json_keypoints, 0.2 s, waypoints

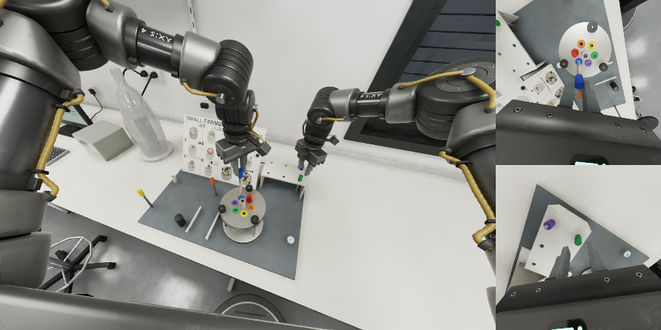R 609 -173 192, 0 0 -100, -85 -53 0, 32. L 472 69 311, 1 0 -100, -65 76 0, 15. Base. Camera 131 7 688, 69 7 -72, 10 -99 0
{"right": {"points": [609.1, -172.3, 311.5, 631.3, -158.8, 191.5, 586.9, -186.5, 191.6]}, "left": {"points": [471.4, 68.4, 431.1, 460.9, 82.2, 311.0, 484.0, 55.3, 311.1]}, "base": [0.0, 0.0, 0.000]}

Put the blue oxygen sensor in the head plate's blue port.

{"right": {"points": [610.0, -170.9, 311.9, 631.0, -157.9, 191.6, 586.5, -185.4, 192.2]}, "left": {"points": [472.2, 70.0, 419.3, 466.2, 77.8, 299.2, 479.2, 62.6, 299.3]}, "base": [0.0, 0.0, -0.001]}
